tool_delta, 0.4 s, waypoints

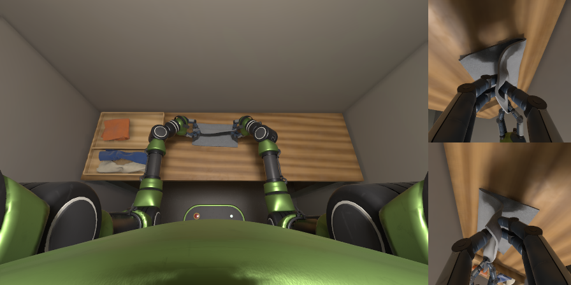R 106 844 441, -36 91 23, 30 34 -89, 0, tips 0 -8 146, 12 5 147, -12 4 148. L -90 843 443, 56 81 19, 24 -37 90, 0, tips 0 8 146, 12 -4 147, -12 -4 146. Base. Head 0 66. Camera 918, 0 91 41, 100 0 0

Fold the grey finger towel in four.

R498533520497500503500t500529482i500477486m500475485 L502469516503502496500t500471482i500524486m500521488 B500500500 E500500
